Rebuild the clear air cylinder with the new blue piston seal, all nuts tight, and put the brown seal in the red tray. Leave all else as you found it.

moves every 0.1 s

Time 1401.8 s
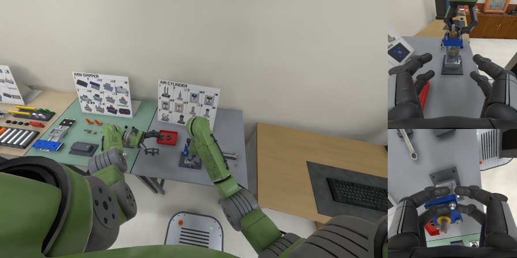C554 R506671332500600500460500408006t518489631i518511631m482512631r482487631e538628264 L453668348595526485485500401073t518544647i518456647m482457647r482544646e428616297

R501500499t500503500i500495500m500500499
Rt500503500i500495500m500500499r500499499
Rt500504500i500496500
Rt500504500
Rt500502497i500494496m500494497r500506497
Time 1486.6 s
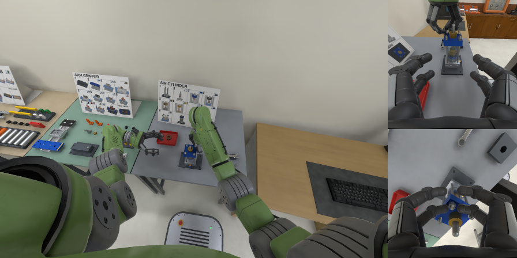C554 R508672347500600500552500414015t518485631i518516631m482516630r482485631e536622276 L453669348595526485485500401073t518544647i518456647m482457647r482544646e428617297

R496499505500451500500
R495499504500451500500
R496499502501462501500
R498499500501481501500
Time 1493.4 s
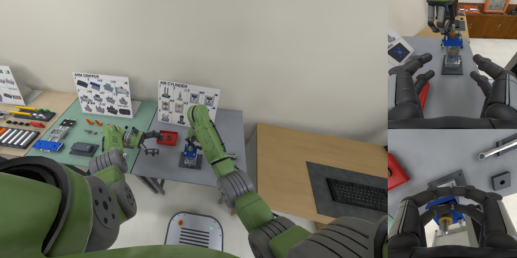C554 R506672349500600500587500451000t518493630i518505630m482512631r482488631e535620278 L453669348595526485485500401073t518544647i518456647m482457647r482544646e428617297

R506500493500548500500t500505497i500492495m500490495r500510495
R505500492500549500500i500491495m500489494r500511494
R504500491500549500500t500506497i500490494m500488494r500512494
R503500493500538500500t500506496i500489493m500488493r500513493
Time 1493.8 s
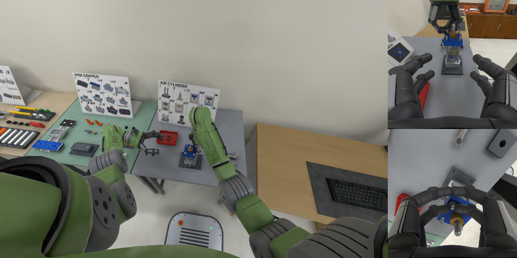C554 R508672347500600500536500407000t518493630i518504630m482511631r482488631e536624275 L453669348595526485485500401073t518544647i518456647m482457647r482544646e428617297

R502500495499520499500t500507495m500487492
Ri500488492m500486492r500514492
R501500498500500500500t500508495i500487492m500486491r500515491
Ri500486491m500485491r500516491
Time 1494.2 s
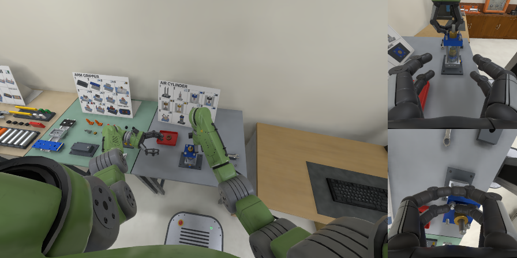C554 R508672345500600500510500400000t518493630i518504630m482511631r482488631e537624275 L454669348595526485485500401073t518544647i518456647m482457647r482544646e428617297

Rt500509494i500486490m500484490r500517490
Ri500485489m500483489r500517489
Rt500508495i500487491m500485491r500516491
Rt500501498i500496496m500493495r500509495
Rt500494500i500507500m500501499r500500499
Rt500491501i500511501m500504500r500497500
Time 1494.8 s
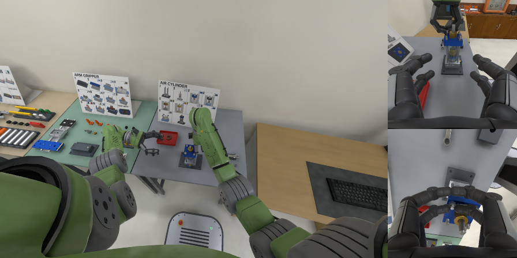C554 R508672345500600500510500401000t518492630i518505629m482511631r482488631e537624275 L454669348595526485485500401073t518544647i518456647m482457647r482544646e428617297

Rt500493501m500505500r500496500
Rr500496500
Ri500503500m500502500r500498500
hold
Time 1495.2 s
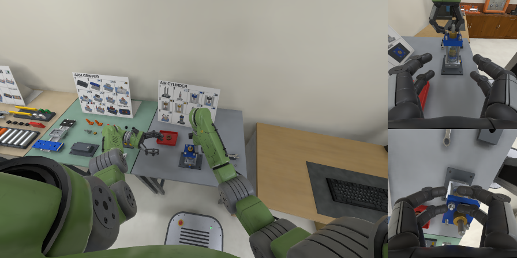C554 R508672345500600500511500401014t518485631i518515631m482516631r482484631e536624275 L453669348595526485485500401073t518544647i518456647m482457647r482544646e428617297

R500499501500489500500r500501500
R500499504500471500500
R499499506500457500500
R497499505500452500500
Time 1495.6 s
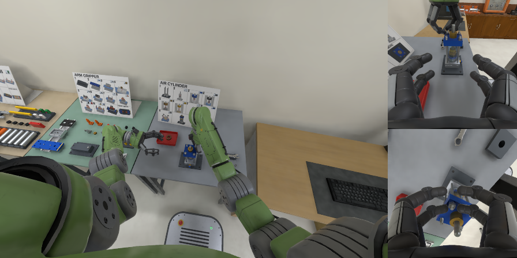C554 R508672347500600500544500410015t518485631i518516631m482516631r482484631e536623276 L453669348595526485485500401073t518544647i518456647m482457647r482544646e428617297

R496499504500451500500
R495499503500451500500
R496499502501462501500
R499499501501481501500
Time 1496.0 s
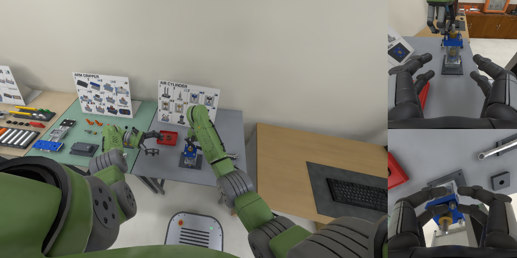C554 R506672349500600500590500456015t518485631i518516631m482516631r482485631e535619278 L453669348595526485485500401073t518544647i518456647m482457647r482544646e428617297

hold
R501499499
R501500498500500500500
hold
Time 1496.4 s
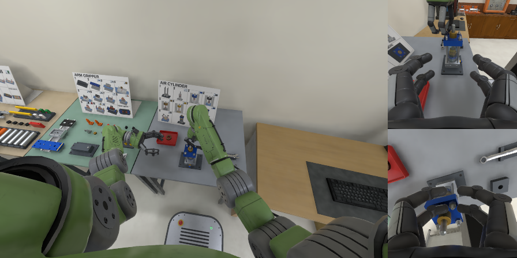C554 R506672349500600500592500460015t518485631i518516631m482516631r482485631e535619278 L453669348595526485485500401073t518544647i518456647m482457647r482544646e428617297

hold
Rt500505500i500495500m500495500r500505500
hold
R501499499i500495500m500495500r500505500
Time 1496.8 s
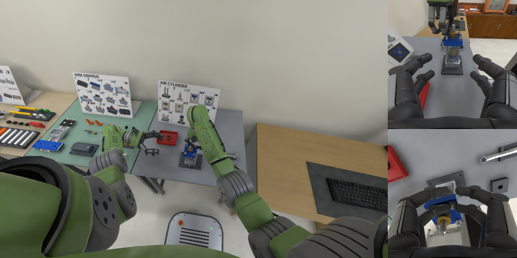C554 R506672349500600500592500460007t518489631i518512631m482512631r482487631e535619278 L453669348595526485485500401073t518544647i518456647m482457647r482544646e428617297

Rt500503500i500495500m500495500r500500499
Rt500503500i500495500m500500499
Rt500504500i500495500m500500499r500500499
Rt500504500i500495500
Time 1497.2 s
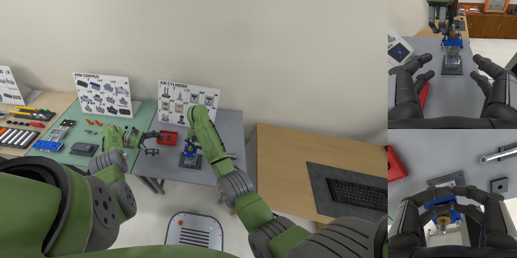C554 R506672349500600500592500460000t518492631i518507631m482512631r482487630e535619278 L453669348595526485485500401073t518544647i518456647m482457647r482544646e428617297

Rt500504500
Rt500502498i500495496m500494497r500505498
hold
Rt500503498i500493496m500493498r500506498
Rt500503498i500493497m500492497r500507497
R502499498500511500500t500504497i500493496r500508496
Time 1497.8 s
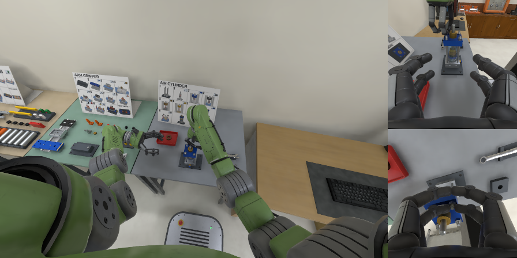C554 R506672349500600500591500459000t518493630i518505631m482511631r482487631e535619278 L453669348595526485485500401073t518544647i518456647m482457647r482544646e428617297

R504499496500529500500i500492495m500491495r500509496
R506500495500543500500t500505497i500492495m500490495r500510495
R506500493500548500500i500491495m500489494
R505500492500549500500t500506497i500490494m500488494r500511494
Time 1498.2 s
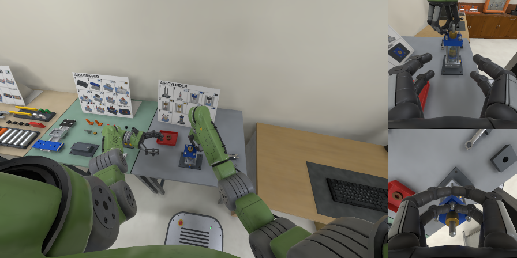C554 R508672347500600500552500414000t518493630i518505630m482511631r482487631e536622276 L453669348595526485485500401073t518544647i518456647m482457647r482544646e428617297

R504499492500549500500t500507496m500488493r500512493
R503499493500538500500i500489493m500487493r500513493
R502500496500519500500t500507495i500488492m500486492r500514492
Rt500508495i500487491m500486491r500515491
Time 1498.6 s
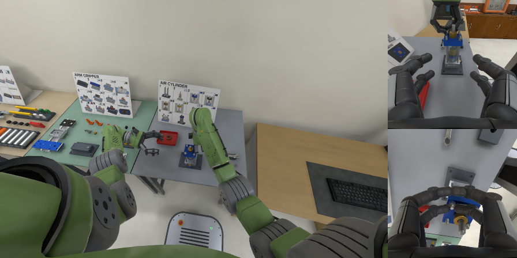C554 R508672345500600500511500401000t518494630i518505630m482511631r482487631e537624275 L454669348595526485485500401073t518544647i518456647m482457647r482544646e428617297

Rm500485491
Rt500509494i500486490m500484490r500516490
Rt500507495i500488492m500486491r500515491
Rt500501498i500497496m500493495r500508495
Rt500494500i500507500m500502499r500500499
Rt500491501i500511501m500505500r500497500
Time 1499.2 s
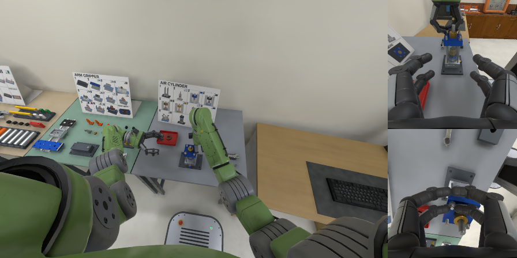C554 R508672346500600500511500401001t518490630i518507629m482511630r482487630e537624275 L454669348595526485485500401073t518544647i518456647m482457647r482544646e428617297

Rm500505500
R501499498500500500500i500506501
hold
hold
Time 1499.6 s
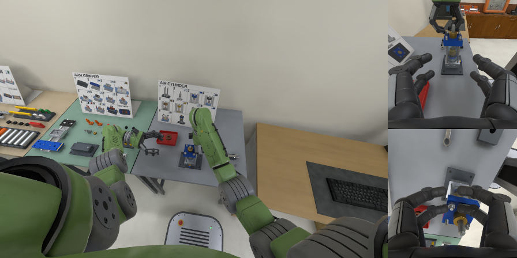C554 R508672345500600500511500401015t518484631i518515631m482516631r482485631e536624275 L453669348595526485485500401073t518544647i518456647m482457647r482544646e428617297

R500499501500490500500
R499499504500471500500
R498499506500457500500
R497499505500452500500
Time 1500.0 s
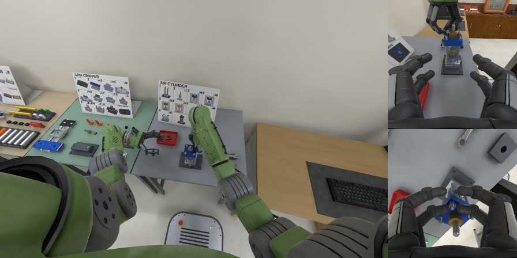C554 R508672347500600499544499410015t518484631i518515631m482516631r482485631e536622276 L453669348595526485485500401073t518544647i518456647m482457647r482544646e428617297

R496499504501452500500
R496499503501451501500
R496499502500462501500
R499499501500480500500
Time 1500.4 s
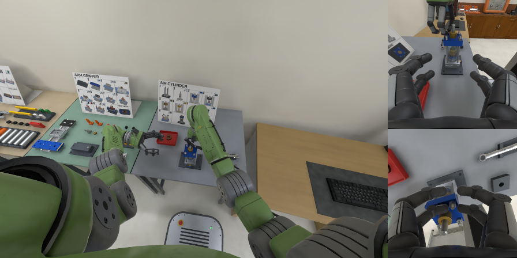C554 R506672349500600499591500458015t518484631i518515631m482516631r482485631e535619278 L453669348595526485485500401073t518544647i518456647m482457647r482544646e428617297

R500499500
R501499499
hold
Rt500506500i500495500m500495500r500505500
hold
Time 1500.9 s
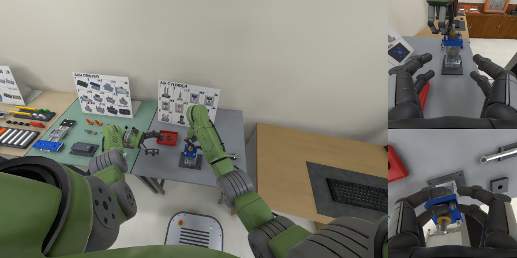C554 R506672349500600500592500460015t518484631i518515631m482516631r482485631e535619278 L453669348595526485485500401073t518544647i518456647m482457647r482544646e428617297

Ri500495500m500495500r500505500
Rt500504500i500494500m500495500r500505500
Ri500495500m500499500r500500499
Rt500503500i500494500r500500499
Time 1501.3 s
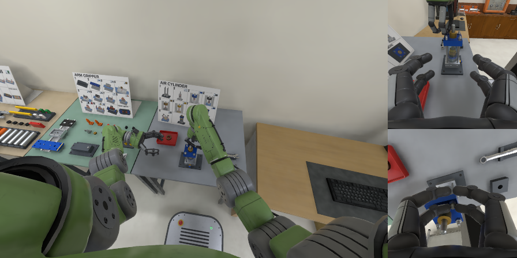C554 R506672349500600500592500460000t518492631i518508631m482512632r482489632e535619278 L453669348595526485485500401073t518544647i518456647m482457647r482544646e428617297

Rt500504500
Rt500502498i500496497m500494497r500506497
Ri500495496m500493497r500507497
Rr500508497
Rt500502498i500495496m500492496r500508496
Rt500503497i500494496m500491495r500509495
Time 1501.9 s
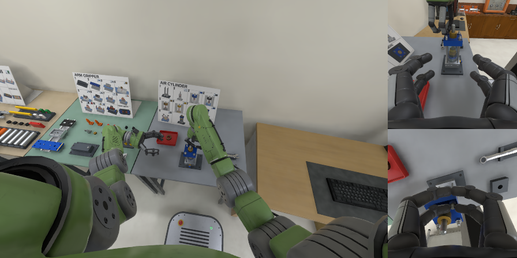C554 R506672349500600500592500460000t518493630i518505630m482512631r482488631e535619278 L453669348595526485485500401073t518544647i518456647m482457647r482544646e428617297

R503500498500511500500t500504498i500494496m500490495r500510495
R505500496500529500500t500504497i500493496m500489494r500511494
R507500494500543500500
R507500493500548500500t500505497i500492495m500488493r500512493
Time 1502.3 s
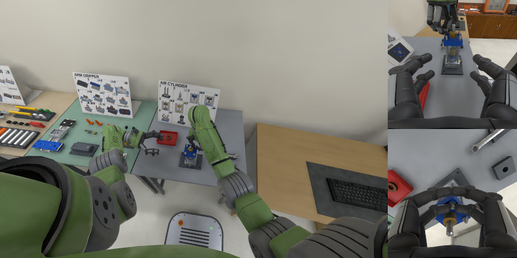C554 R507672348500600500572500431000t518493629i518505629m482512631r482488631e536621277 L454669348595526485485500401073t518544647i518456647m482457647r482544646e428617297

R506500492500549500500i500491495m500487493r500513493
R505500491500548500500t501506497i500490494m500486492r500514492
R503500492500538500500t501506496i500490493m500486491r500515491
R502500495500520500500t500507496i500489493m500485491r500516491
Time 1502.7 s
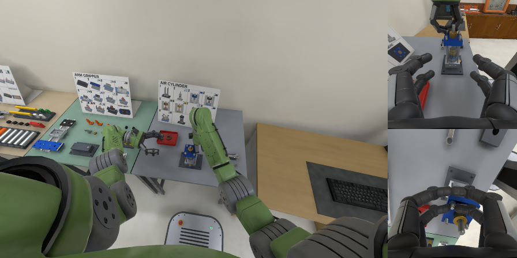C554 R508672346500600500512500401000t519493629i518504629m482511631r482488631e537624275 L454669348595526485485500401073t518544647i518456647m482457647r482544646e428617297

Rt500507495i500488492m500485490r500517490
Rt500508495m500484489r500518489
Ri500487491m500483489
Rt500507496i500489493m500485490r500517490
Rt500501498i500498497m500492494r500509494
Rt500494500i500508500m500501498r500500498
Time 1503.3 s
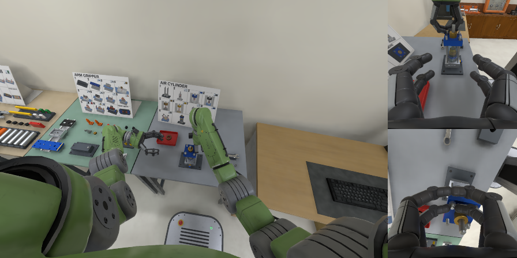C554 R508672345500600500510500401000t519493629i518504629m482511631r482488631e537624274 L454669348595526485485500401073t518544647i518456647m482457647r482544646e428617297

Rt500491501i500511501m500504499r500497499
Ri500510502m500505500r500496500
Rr500496500
Rr500498500
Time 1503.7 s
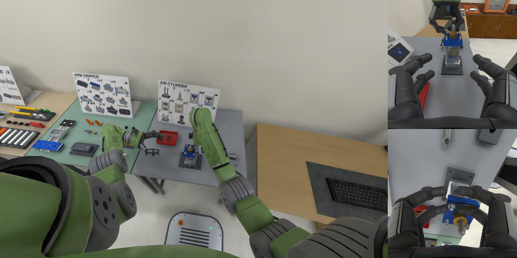C554 R508672345500600500511500401014t519484630i518515630m482515630r482484631e536625275 L453669348595526485485500401073t518544647i518456647m482457647r482544646e428617297

hold
R500500501500489500500r500501500
R499500503500471500500
R498499505500457500500
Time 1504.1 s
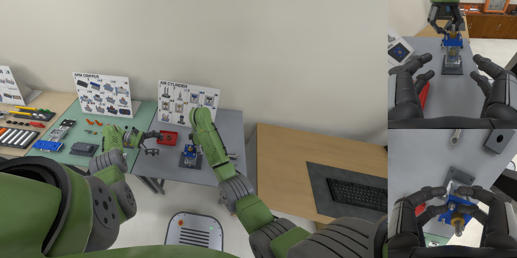C554 R508672346500600500536500407015t519484630i518515630m482516631r482484630e536624275 L453669348595526485485500401073t518544647i518456647m482457647r482544646e428617297

R498498506500452500500
R497498505501451500500
R495499504501451500500
R496500502500462500500
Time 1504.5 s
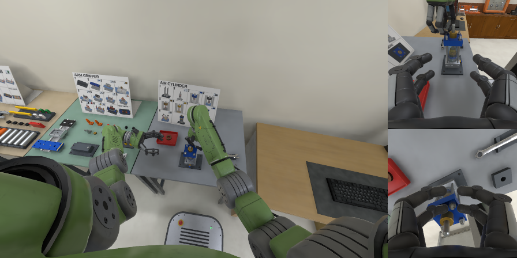C554 R506672349500600500587500451015t519484630i518515630m482516631r482485630e535620278 L453669348595526485485500401073t518544647i518456647m482457647r482544646e428617297

R498499500500481500500
hold
R501499499
hold
Rt500505500i500495500m500495500r500505500
